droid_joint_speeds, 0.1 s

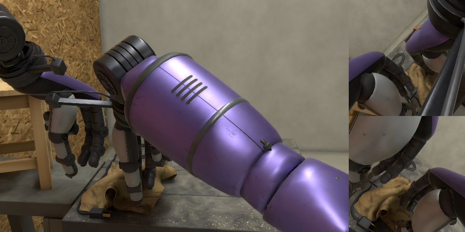R joints 15 12 -50 118 -15 -89 49, 571 -45 45, 3 0 -100, 100 2 3, 40, tips 27 49 218, 41 115 220, 11 115 219, -17 71 115, -38 69 103. L joints 18 20 -45 127 3 -89 35, 562 88 105, 0 0 -100, -96 29 0, 32, tips 26 -52 218, 42 -111 219, 11 -111 219, -17 -70 115, -37 -69 104. Torso joints 357. Camera -192 -238 438, 95 14 -28, 14 -99 -3

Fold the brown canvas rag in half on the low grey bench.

[0.03, 0.01, 0.04, -0.01, 0.12, 0.00, -0.06, 0.76, 0.000, 0.000, 0.000, 0.000, 0.000, 0.000, 0.000, 0.000, 0.000, 0.000, 0.000, 0.000, 0.000, 0.000, 0.000, 0.00, 0.00, 0.00, 0.00, 0.00, 0.00, 0.00, 0.81, 0.000, 0.000, 0.000, 0.000, 0.000, 0.000, 0.000, 0.000, 0.000, 0.000, 0.000, 0.000, 0.000, 0.000, 0.000, 0.000]
